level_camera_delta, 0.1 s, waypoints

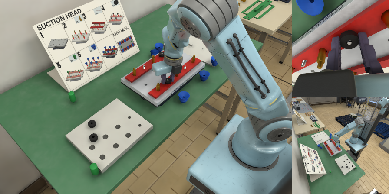R 99 665 716, -1 100 -1, -92 -2 -40, 27. Base. Camera 769, 0 73 68, 100 0 0

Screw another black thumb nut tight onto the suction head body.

R502501500499502499473 B500500500
